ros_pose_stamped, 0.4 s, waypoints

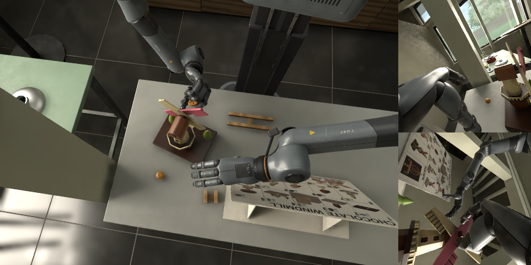R 336 -221 182, 98 -22 -1, 18 78 61, 19, tips 17 22 124, 26 71 125, 6 44 75, -13 40 67. L 511 -96 213, 4 -46 -89, -41 80 -43, 96, tips 17 13 122, 29 -106 123, 6 -107 125, -18 -107 121. Base. Camera 647 -84 957, -29 -10 -95, -27 96 -2
right_pose: {position: {x: 0.3359, y: -0.2214, z: 0.1824}, orientation: {x: 0.299, y: 0.645, z: 0.151, w: 0.687}}
right_gripper: {position: 0.0191}
right_thumb: {thumb_x: 0.0171, thumb_y: 0.0217, thumb_z: 0.1235}
right_index: {index_x: 0.0257, index_y: 0.0710, index_z: 0.1250}
right_middle: {middle_x: 0.0056, middle_y: 0.0436, middle_z: 0.0746}
right_ring: {ring_x: -0.0131, ring_y: 0.0404, ring_z: 0.0667}
left_pose: {position: {x: 0.5113, y: -0.0958, z: 0.2133}, orientation: {x: 0.208, y: -0.949, z: 0.236, w: 0.033}}
left_gripper: {position: 0.0960}
left_thumb: {thumb_x: 0.0169, thumb_y: 0.0127, thumb_z: 0.1219}
left_index: {index_x: 0.0291, index_y: -0.1060, index_z: 0.1235}
left_middle: {middle_x: 0.0056, middle_y: -0.1070, middle_z: 0.1246}
left_ring: {ring_x: -0.0180, ring_y: -0.1070, ring_z: 0.1210}
base: {forward: 0.0000, left: 0.0000, turn_left: 0.000}

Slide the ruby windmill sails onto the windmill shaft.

right_pose: {position: {x: 0.3424, y: -0.2229, z: 0.1835}, orientation: {x: 0.299, y: 0.645, z: 0.150, w: 0.687}}
right_gripper: {position: 0.0185}
right_thumb: {thumb_x: 0.0170, thumb_y: 0.0210, thumb_z: 0.1235}
right_index: {index_x: 0.0256, index_y: 0.0708, index_z: 0.1249}
right_middle: {middle_x: 0.0056, middle_y: 0.0438, middle_z: 0.0741}
right_ring: {ring_x: -0.0133, ring_y: 0.0403, ring_z: 0.0668}
left_middle: {middle_x: 0.0056, middle_y: -0.1069, middle_z: 0.1246}
base: {forward: -0.0001, left: -0.0001, turn_left: 0.000}
